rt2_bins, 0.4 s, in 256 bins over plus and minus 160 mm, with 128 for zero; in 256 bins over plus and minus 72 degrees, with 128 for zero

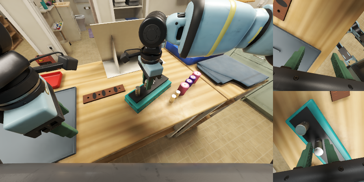R 495 -45 89, 0 0 -100, 95 32 0, 30. L 306 184 146, 0 0 -100, -75 -66 0, 66. Base. Head 0 51. Camera 216 0 382, 63 0 -77, 0 -100 0

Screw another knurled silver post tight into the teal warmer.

0 127 128 128 128 128 141 188 128 128 128 128 128 128 101 128 128 128 128 128
